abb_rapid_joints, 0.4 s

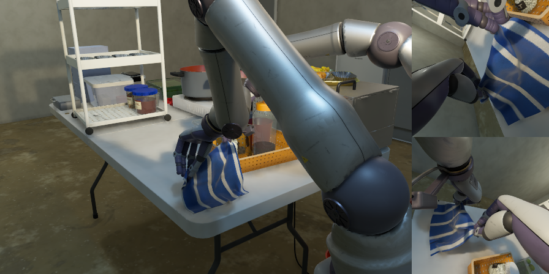R joints -40 69 47 14 42 -49, 562 262 154, 7 10 -99, 22 97 11, 0, tips 17 42 138, 23 55 138, 6 53 139, -12 53 134. L joints 13 29 132 -129 46 115, 504 382 86, -7 35 -93, -95 -32 -5, 0, tips 17 -43 138, 23 -57 139, 5 -55 139, -12 -53 134. Camera -368 519 481, 93 -20 -32, -22 -98 -3
T_ROB_R: MoveAbsJ [-40.1,69.0,46.8,13.9,42.0,-48.6], vmax, fine, tool0;
T_ROB_R: g_MoveTo 0.0;
T_ROB_R: Set_thumb [16.6,42.1,138.1];
T_ROB_R: Set_index [22.7,54.7,138.0];
T_ROB_R: Set_middle [5.5,53.1,138.7];
T_ROB_R: Set_ring [-11.9,52.8,133.8];
T_ROB_L: MoveAbsJ [13.1,29.0,131.9,-129.0,45.8,115.2], vmax, fine, tool0;
T_ROB_L: g_MoveTo 0.0;
T_ROB_L: Set_thumb [16.9,-43.4,137.6];
T_ROB_L: Set_index [22.9,-57.5,138.6];
T_ROB_L: Set_middle [5.5,-54.9,139.3];
T_ROB_L: Set_ring [-11.9,-52.6,134.0];

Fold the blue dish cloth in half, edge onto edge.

T_ROB_R: MoveAbsJ [-39.4,71.7,45.6,13.9,37.3,-49.1], vmax, fine, tool0;
T_ROB_R: Set_thumb [18.6,62.9,130.9];
T_ROB_R: Set_index [21.7,42.2,133.0];
T_ROB_R: Set_middle [5.5,46.4,134.9];
T_ROB_R: Set_ring [-12.4,53.5,133.8];
T_ROB_L: MoveAbsJ [14.5,30.5,130.4,-131.8,45.7,118.1], vmax, fine, tool0;
T_ROB_L: g_MoveTo 0.5;
T_ROB_L: Set_thumb [17.9,-63.3,130.0];
T_ROB_L: Set_index [21.9,-46.2,134.2];
T_ROB_L: Set_middle [5.5,-47.4,135.2];
T_ROB_L: Set_ring [-12.5,-53.3,134.0];
